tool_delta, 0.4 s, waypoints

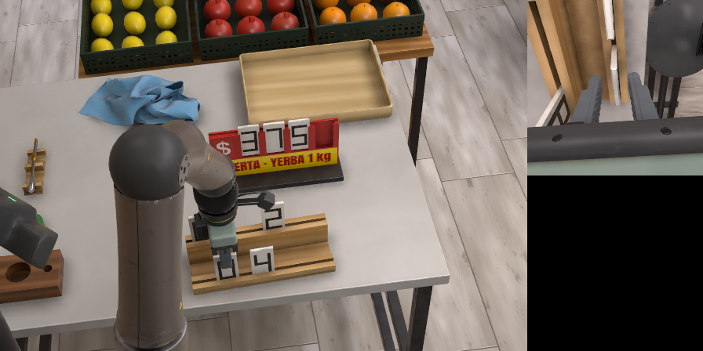R -142 1264 964, 0 100 0, 16 0 -99, 28. Camera 1356, -4 74 68, 100 6 0

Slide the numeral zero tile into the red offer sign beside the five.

R499500500500500499472
